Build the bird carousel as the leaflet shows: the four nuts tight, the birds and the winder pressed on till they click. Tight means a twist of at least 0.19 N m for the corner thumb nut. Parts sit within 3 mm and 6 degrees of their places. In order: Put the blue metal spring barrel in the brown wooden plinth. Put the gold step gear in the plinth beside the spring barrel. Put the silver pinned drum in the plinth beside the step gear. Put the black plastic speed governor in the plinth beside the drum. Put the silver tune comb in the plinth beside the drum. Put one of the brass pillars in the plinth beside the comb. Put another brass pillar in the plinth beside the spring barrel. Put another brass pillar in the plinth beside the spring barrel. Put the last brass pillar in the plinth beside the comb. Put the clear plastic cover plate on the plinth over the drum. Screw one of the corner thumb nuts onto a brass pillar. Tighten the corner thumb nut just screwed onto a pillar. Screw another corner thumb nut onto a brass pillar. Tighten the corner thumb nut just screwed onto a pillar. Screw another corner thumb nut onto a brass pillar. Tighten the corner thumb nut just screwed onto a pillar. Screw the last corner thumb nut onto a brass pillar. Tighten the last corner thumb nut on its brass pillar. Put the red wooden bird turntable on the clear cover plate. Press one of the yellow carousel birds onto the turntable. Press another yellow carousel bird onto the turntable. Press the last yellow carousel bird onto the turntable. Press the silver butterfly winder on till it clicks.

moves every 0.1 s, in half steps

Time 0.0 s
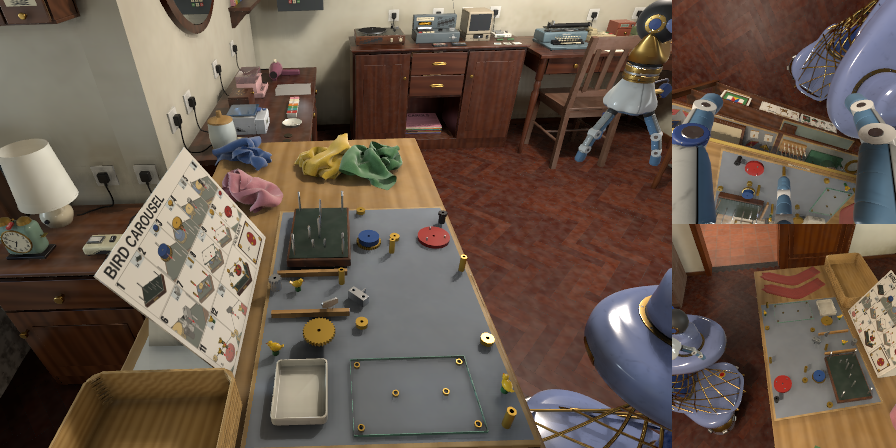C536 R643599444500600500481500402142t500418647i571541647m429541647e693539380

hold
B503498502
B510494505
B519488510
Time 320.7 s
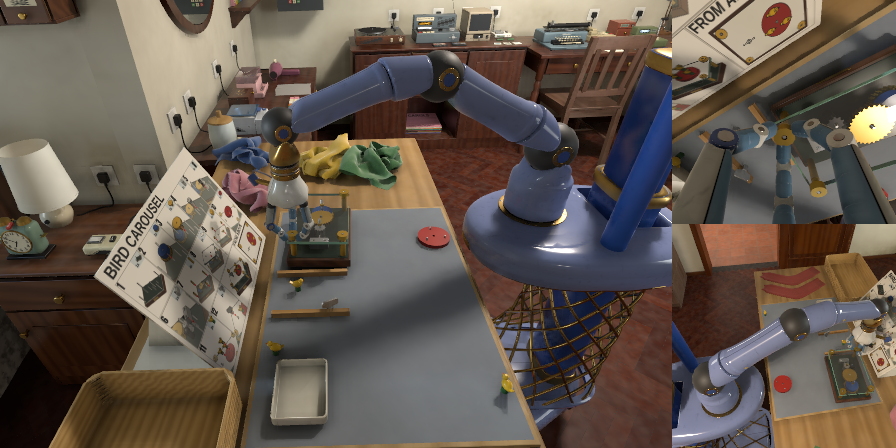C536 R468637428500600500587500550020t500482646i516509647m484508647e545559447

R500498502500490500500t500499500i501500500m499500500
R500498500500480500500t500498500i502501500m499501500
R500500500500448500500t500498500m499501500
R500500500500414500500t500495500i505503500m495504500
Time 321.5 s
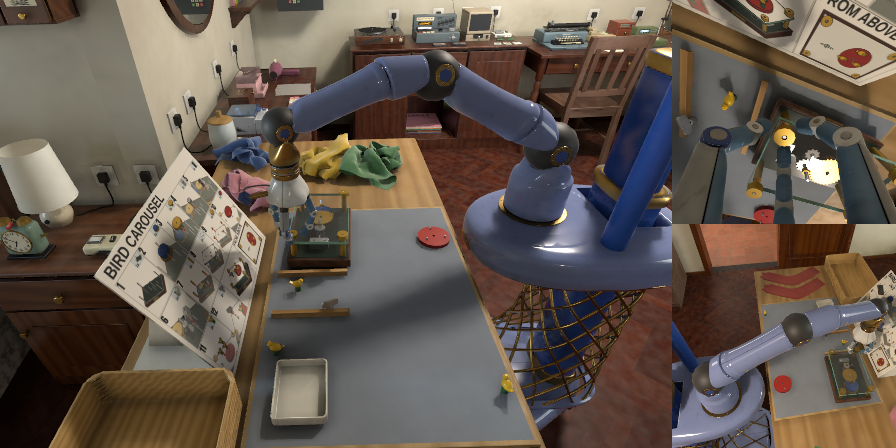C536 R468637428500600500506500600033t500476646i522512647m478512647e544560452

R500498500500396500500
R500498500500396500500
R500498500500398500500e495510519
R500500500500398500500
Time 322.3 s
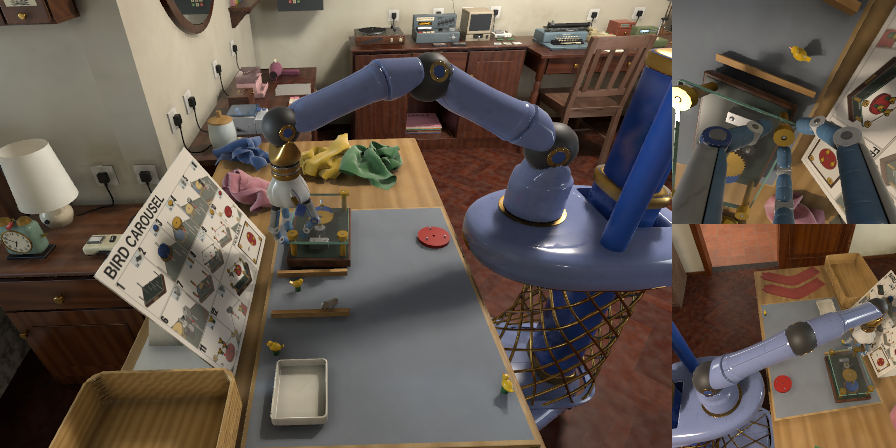C536 R467637428499600500400499506033t500476646i522512647m479513647e543562458

R500500500500398498500
R500500500500396500500e492512515
R500500500500398500500
R500498500500396500500
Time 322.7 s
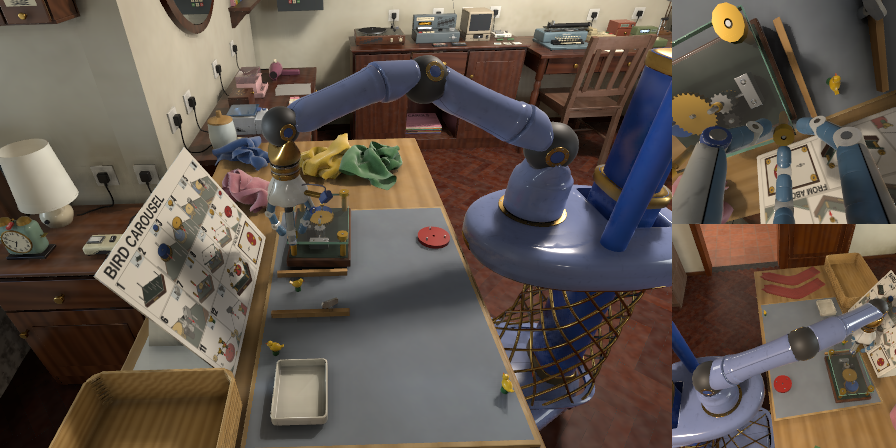C536 R467637428500600500424500435033t500476646i522512647m479513647e542564461

R500500500500394500500
R500500500500396500500e494514513
R500500500500398500500
R498500502500398500500
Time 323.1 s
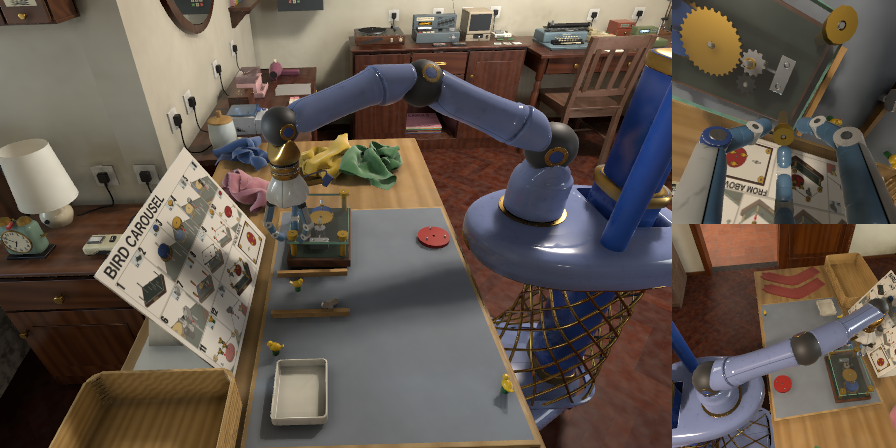C536 R468637428500600499494499400033t500476646i522512647m479513647e540567464

R500500500502398502500
R502498500500396502500
R500500500500396500500e496514511
R500500500500396500500
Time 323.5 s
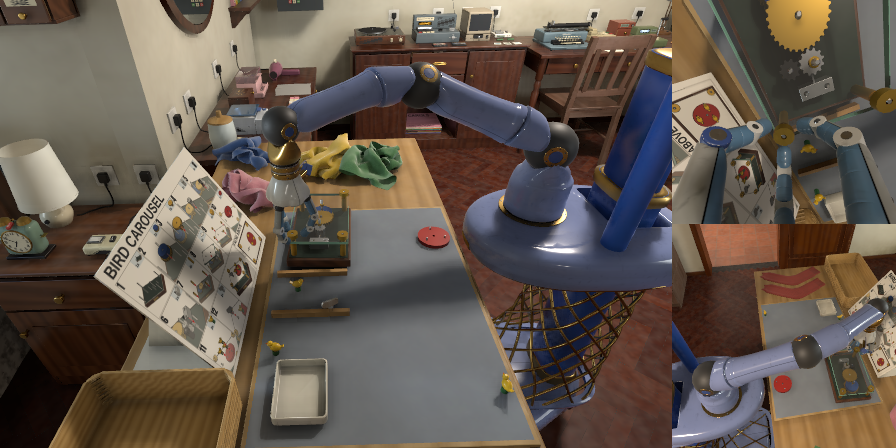C536 R468637428500600500566500425034t500476646i522512647m479513647e540569466

R500500498500398500500
R502500500500404500500t500502501i497499500m503498500
R500500500500436500500t500504501i495498500m505497500
R498500502500474500500t500505500i495497500
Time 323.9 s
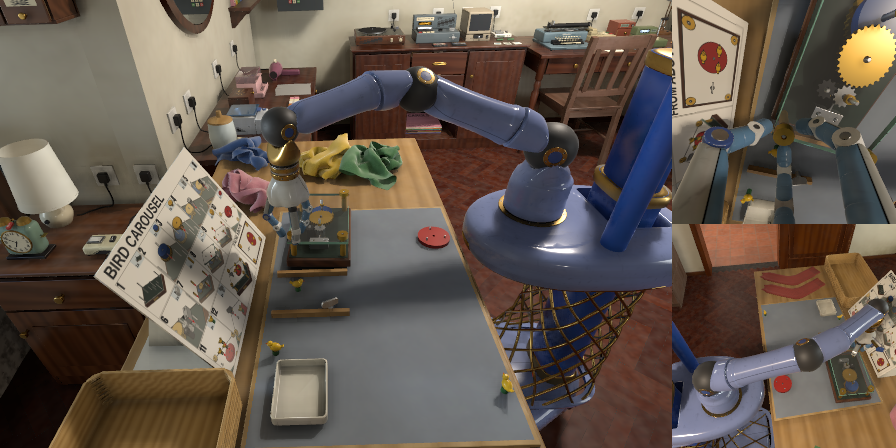C536 R468637428500600500598500480029t500477647i520511647m481511647e539571467

Rt500506500i495497500m505497500
R500498500t500506500i495497500m505497500
Rt500505500i495497500m501499500
Rt500503499i496498498m504497498
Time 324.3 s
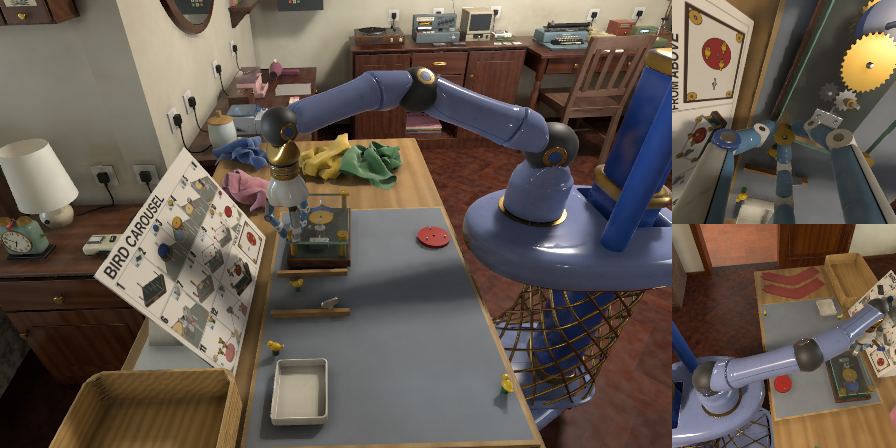C536 R468637428500600500599500483021t500482648i516509648m484510648e539571467

R500500500500508500500t500506497i491495495m510494495
R502500500500544500500t500508495i489494493m513493493e500500502
R502500500500584500500i489494494m512493494
R500498502500602500500t500509496
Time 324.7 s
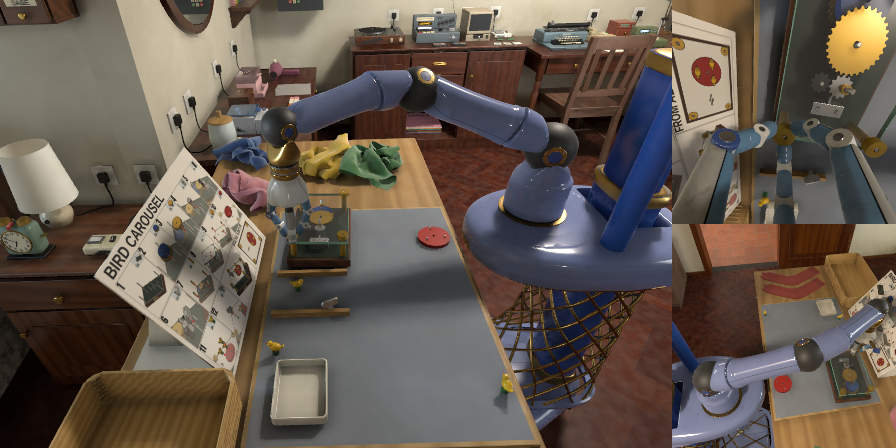C536 R468637428500600500588500452019t500483647i516508647m485509647e539571467

R500498500500606500500t500510496i487494494m512493494
R502498500500604500500t500511495i486493493m513492493
R502498500500606500500i485493492m514492492e503490493
R502498500500606500500
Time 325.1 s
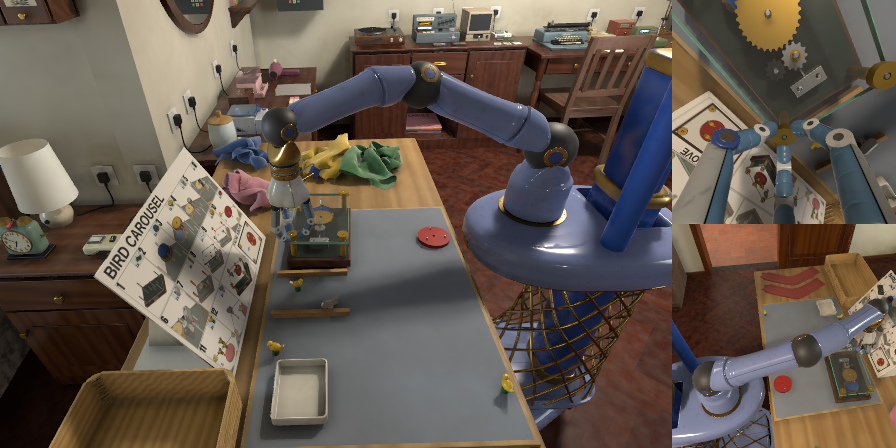C536 R467637428499600500527500404019t500483647i516508647m485509647e540568465

R502498500500604500500
R502498500500606500500
R502498498500606500500
R502498498500606500500e503494491
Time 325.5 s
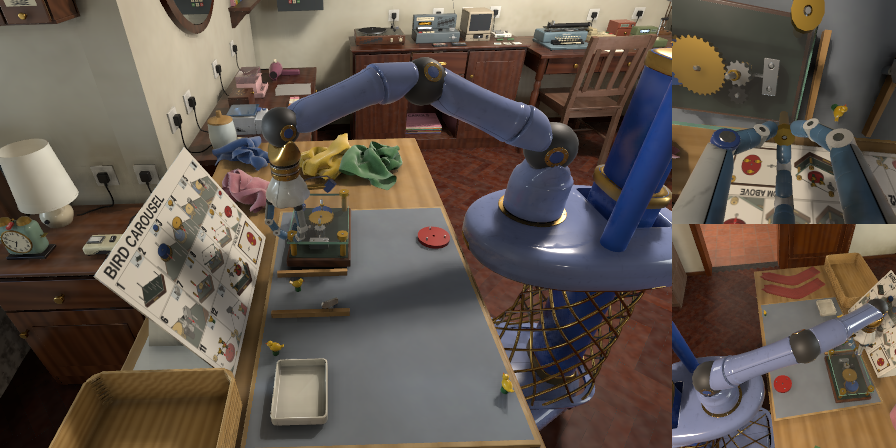C536 R467637428499600500450500413018t500483646i516508647m485509647e541565462

R502498498500606500500
R502498500498606500500
R502498500498604500500
R502498500500604500500
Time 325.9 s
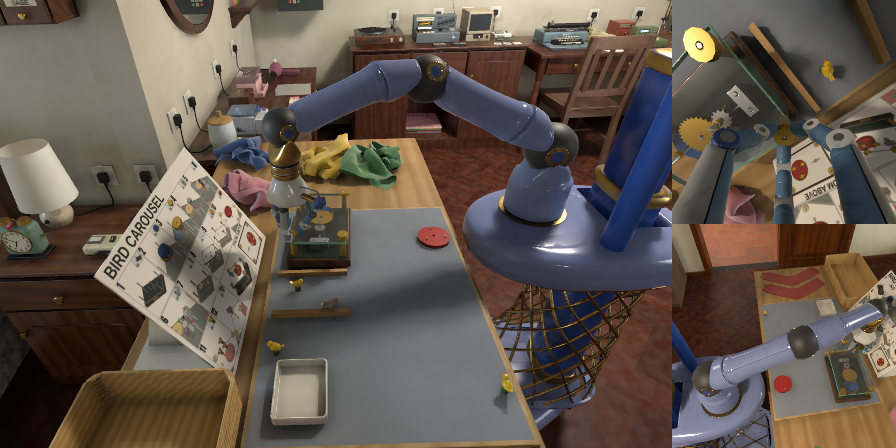C536 R467637428500600500403500476018t500483646i515508646m485509647e542563460

R500498498500604500500
R500498498500606500500
R500498500498606500500e503494491
R500498500500604500500
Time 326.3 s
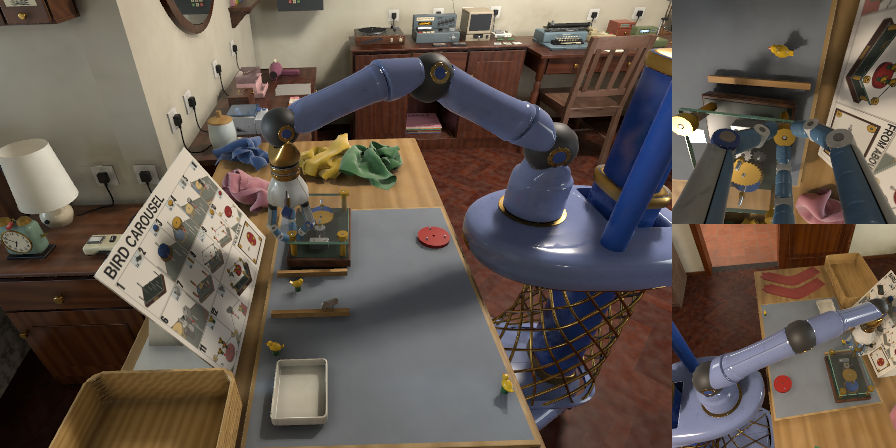C536 R468637428500600500415500552018t500483646i515508646m485509647e543562456

R500496500500606500500
R500498500500606500500
R500498500500606502500
R500498500500606502500
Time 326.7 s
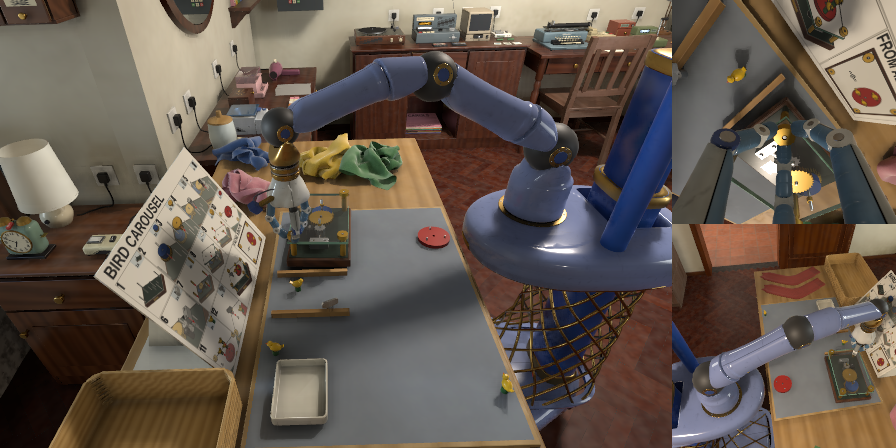C536 R468637428500600500477500597018t500483646i516508646m485509647e544560453

R500498500500606500500e502494489
R500498502500604500500
R500498500500604500500
R500498500500606500500
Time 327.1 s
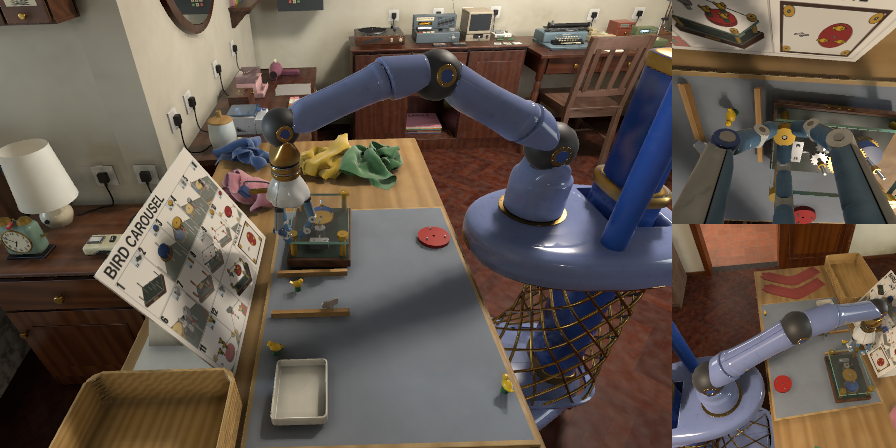C536 R468637428500600500554500584018t500483646i516508647m485509646e545559450

R500498502500600500500
R502498502500562500500
hold
Rt500509496i486495494m511494495
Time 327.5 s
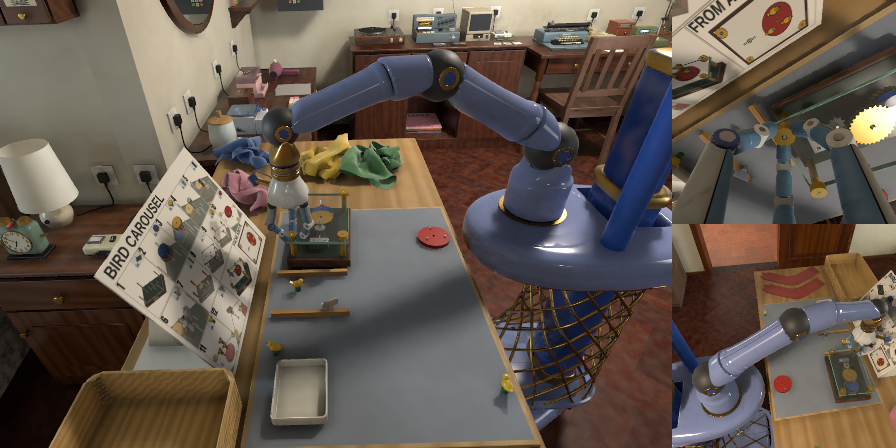C536 R468637428500600499587500550018t500483646i516508646m485508646e545558447

Rt500510495i485494493m512493494
Rt500508496i488495494m510495495
Rt500503499i496498499m504498499
R500498502500500500500t500499500i501500500m500501500
Rt500499500i501501500m499501500
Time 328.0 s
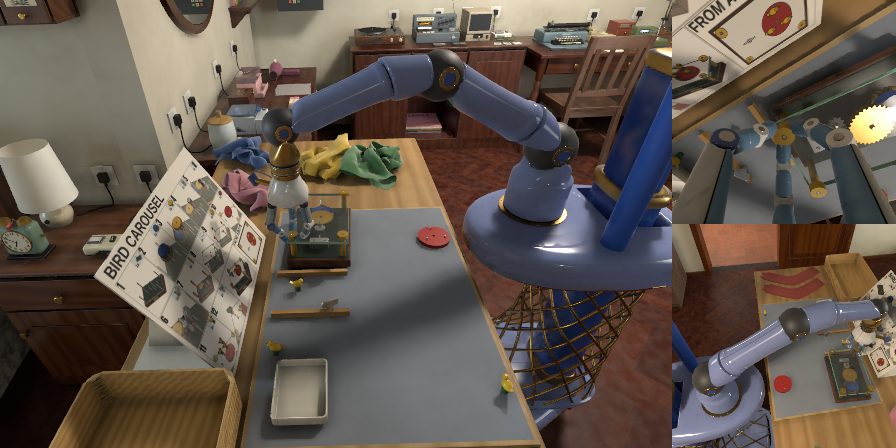C536 R468637428500600500587500550021t500481647i517509647m484509647e545558447

Rt500499499i502501499m499501499
Rt500498499i502501499m498501499
Rt500495500i505503500m495503500
Rt500494500i504503500m495503500
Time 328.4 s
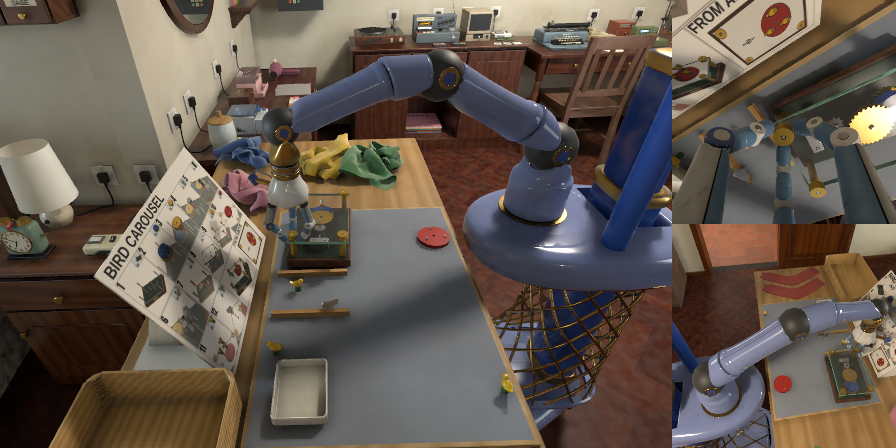C536 R468637428500600500587500550029t500478646i520510646m481511647e545558447

Rt500496500m497502500
hold
R502500500500492500500
R502500498500456500500
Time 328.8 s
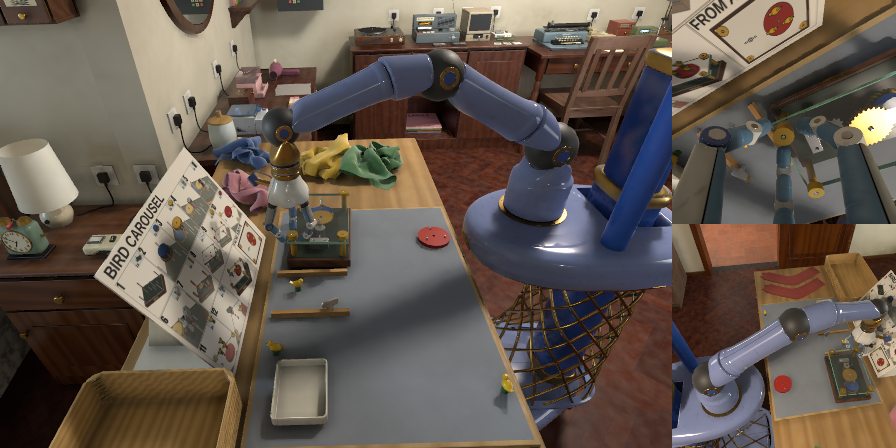C536 R468637428500600500583500556034t500475646i522512646m479512646e545558447

R500500498500416500500e495506517
R498500500500398500500
R498498502500396500500
R502498500500394500500
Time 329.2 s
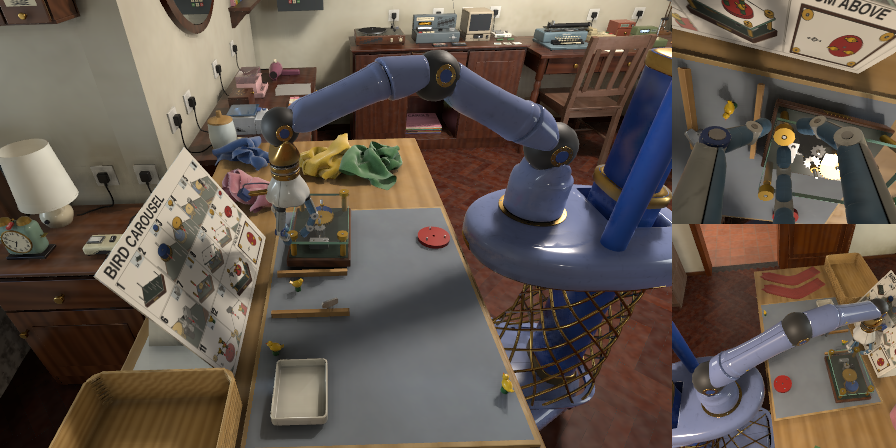C536 R468637428500600500522500598034t500475646i522512646m479512646e544559451

R502500500500394500500
R500500500500392500500
R500500500500392500500e495510521
R500498500500394500500
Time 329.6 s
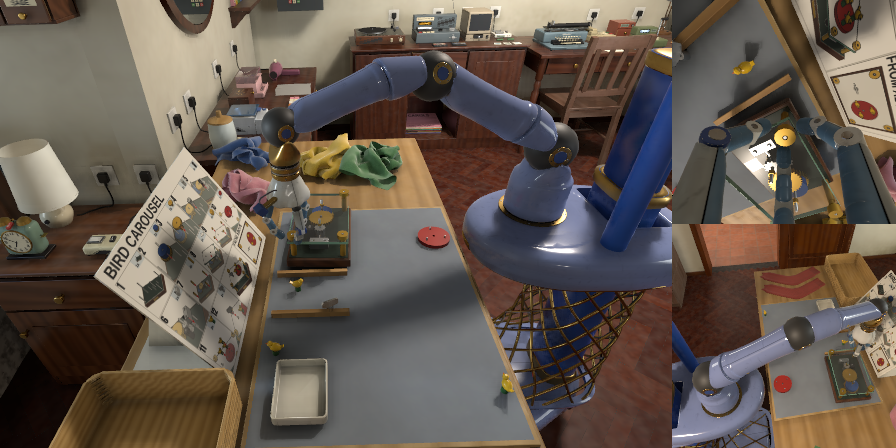C536 R468637428500600500444500583034t500475646i522512646m479512646e544561454

R498498502500396500500
R500500500500394500500
R500500500500394500500
R500500500500394500500
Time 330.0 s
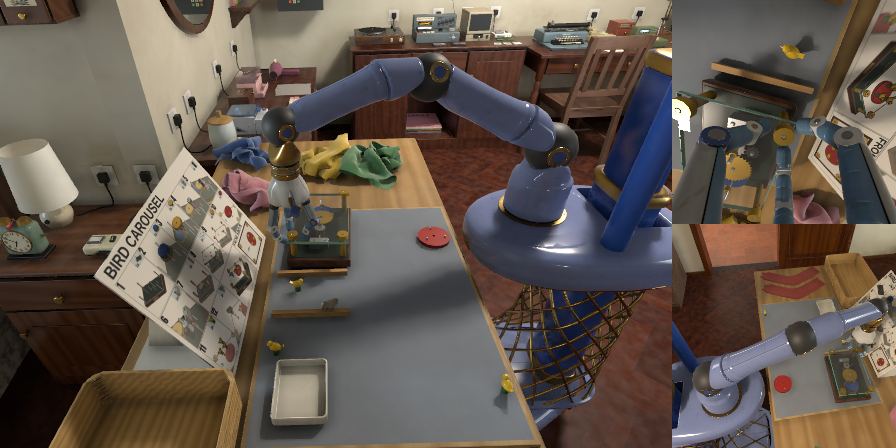C536 R467637428500600500402500518034t500475646i522512646m479512646e543562457

R500500500500394500500e493512519
R500500500500394500500
R500500502500394500500
R502500500500394500500
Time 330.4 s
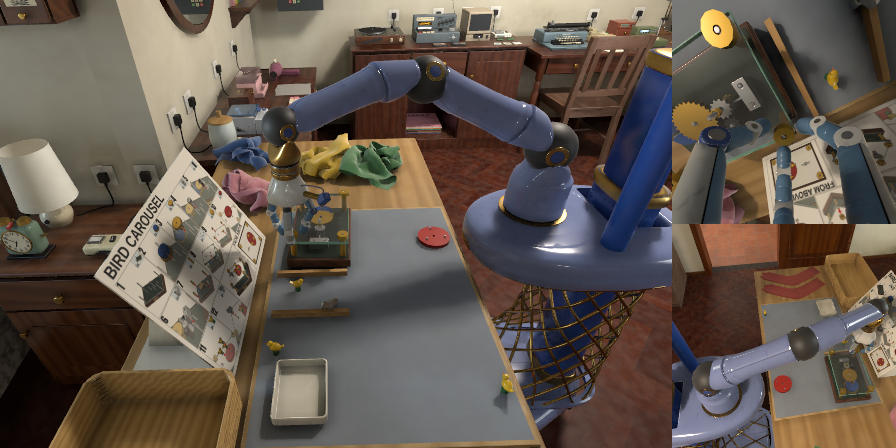C536 R467637428499600500419499442034t500475646i522512646m479512646e542564461

R500500500502392500500
R500500500502392500500
R500500498500392500500
R500498500500394500500e494516515
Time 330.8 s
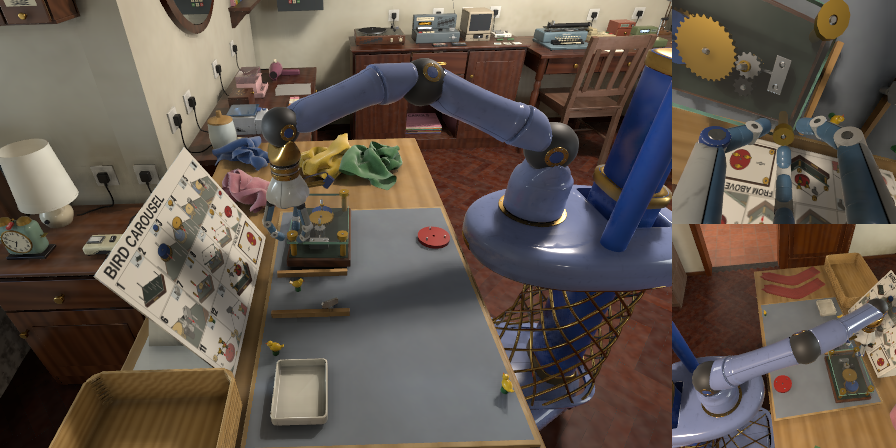C536 R468637428500600500486500401034t500475646i522512646m479512646e541566463

R500498500500396500500
R500500500500394500500
R502500500500394500500
R500500502500392500500
